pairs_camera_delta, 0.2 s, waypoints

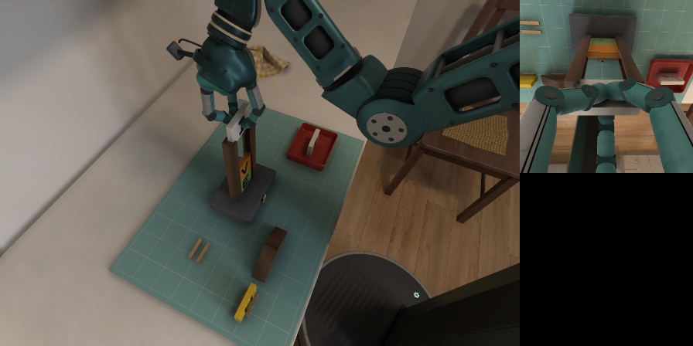R -47 -102 540, 5 55 84, 80 -52 30, 5, tips 0 -6 148, 6 3 149, -18 10 152. Camera 664, 1 -56 -83

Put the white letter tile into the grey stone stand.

position x=+0 y=+3 z=+4 rotation rx=+0.1 ry=-0.2 rz=+0.1 grip=+16 thumb thumb_x=+0 thumb_y=+19 thumb_z=-14 index index_x=-27 index_y=-15 index_z=-25 middle middle_x=+35 middle_y=-20 middle_z=-27
